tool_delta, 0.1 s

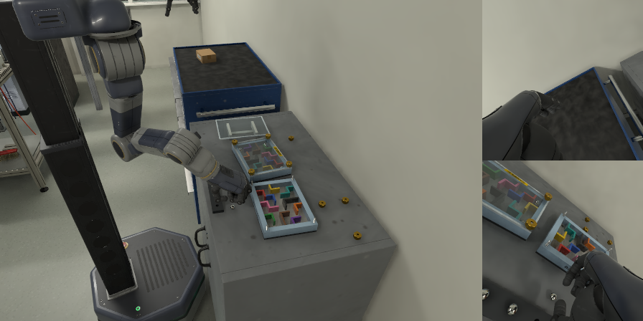R -26 611 625, 0 100 0, 99 0 15, 11, tips 17 28 106, 18 66 107, 6 43 74, -9 40 66, -21 39 60. L -233 260 1325, 0 100 0, -90 0 -45, 96, tips 15 12 123, 21 -106 124, 4 -106 125, -13 -107 122, -28 -104 102. Base. Camera 643, 0 60 80, 100 0 0

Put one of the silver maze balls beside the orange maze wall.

R500500501501500487501t500500500i500500500m500500501r500500500l500500500 L500500500500500500500 B500500500
